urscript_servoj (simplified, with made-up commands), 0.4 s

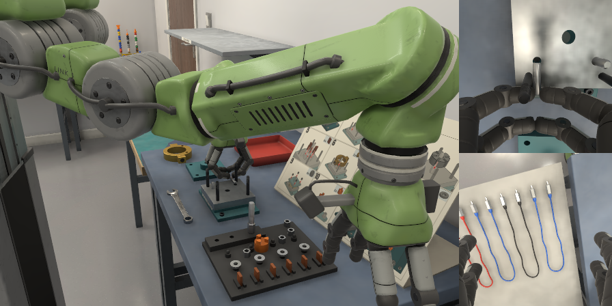R joints 35 6 60 42 128 137 3, 482 -476 170, 0 0 -100, 0 100 0, 126, tips 18 -74 147, 18 74 147, -18 74 147, -18 -74 147. L joints -12 -2 3 106 129 135 153, 409 126 36, 0 0 -100, -98 -19 0, 4, tips 18 11 130, 18 -9 130, -18 -7 131, -18 7 131. Torso joints 844. Base. Camera 283 -794 481, 13 92 -38, 99 -14 -1
right: servoj([0.6078, 0.1011, 1.0430, 0.7298, 2.2380, 2.3916, 0.0592])
right: rq_move(0)
right: set_thumb([0.018, -0.074, 0.147])
right: set_index([0.018, 0.074, 0.147])
right: set_middle([-0.018, 0.074, 0.147])
right: set_ring([-0.018, -0.074, 0.147])
left: servoj([-0.2160, -0.0419, 0.0508, 1.8549, 2.2527, 2.3635, 2.6624])
left: rq_move(248)
left: set_thumb([0.018, 0.011, 0.130])
left: set_index([0.018, -0.009, 0.130])
left: set_middle([-0.018, -0.007, 0.131])
left: set_ring([-0.018, 0.007, 0.131])
set_torso([0.844])
set_base([0.000, 0.000, 0.0000])

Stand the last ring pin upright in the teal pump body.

left: servoj([-0.2214, -0.0601, 0.0875, 1.8845, 2.1847, 2.4564, 2.6008])
left: rq_move(255)
left: set_thumb([0.018, 0.007, 0.129])
left: set_index([0.018, -0.002, 0.127])
left: set_middle([-0.018, -0.001, 0.127])
left: set_ring([-0.018, 0.001, 0.127])
